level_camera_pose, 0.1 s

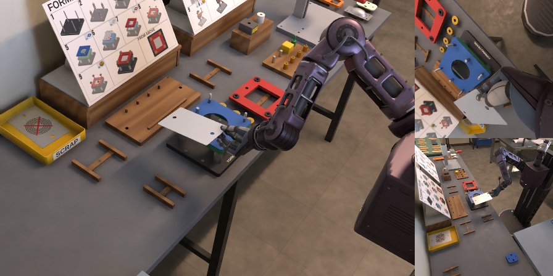R 150 916 987, -79 12 60, 19 98 5, 0, tips 14 35 104, 18 43 106, 2 41 104, -10 39 102, -23 40 91. Base. Camera 1080, 8 69 72, 99 -11 0
R537729497421512560519598505000t500500500i500500500m500500500r500500500l500500500 B500500500

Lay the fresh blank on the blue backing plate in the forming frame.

R545729508421513560520598505000t503534479i497478488m502492496r500496498l499501500
